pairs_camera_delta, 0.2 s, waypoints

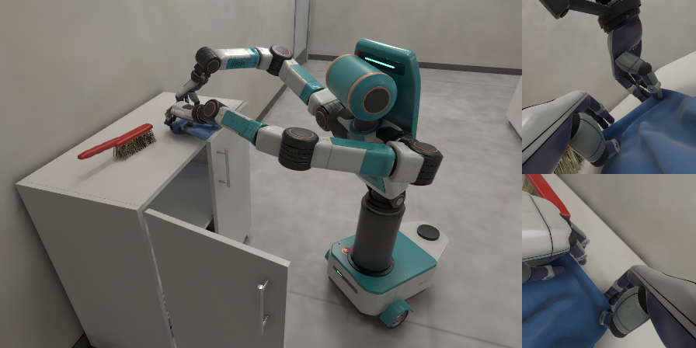R -275 -230 1332, 10 86 50, -99 2 16, 18, tips 14 32 121, 20 66 123, 4 65 123, -12 62 119, -27 63 108. L -302 -181 1249, -51 50 70, 68 73 -2, 25, tips 15 -29 121, 21 -70 123, 4 -69 123, -13 -63 119, -28 -67 108. Camera 1350, 0 -84 -54

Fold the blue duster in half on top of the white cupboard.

R: position x=-2 y=+0 z=+0 grip=+18 thumb thumb_x=+1 thumb_y=-11 thumb_z=+1 index index_x=+1 index_y=+9 index_z=+0 middle middle_x=+0 middle_y=+9 middle_z=+0 ring ring_x=+0 ring_y=+10 ring_z=+0 little little_x=+0 little_y=+10 little_z=-1 | L: position x=-2 y=-2 z=+0 rotation rx=+0.0 ry=+0.0 rz=+0.1 grip=+21 thumb thumb_x=+0 thumb_y=+16 thumb_z=+0 index index_x=+0 index_y=-7 index_z=+0 middle middle_x=+0 middle_y=-8 middle_z=+0 ring ring_x=+0 ring_y=-14 ring_z=+0 little little_x=+1 little_y=-9 little_z=-1
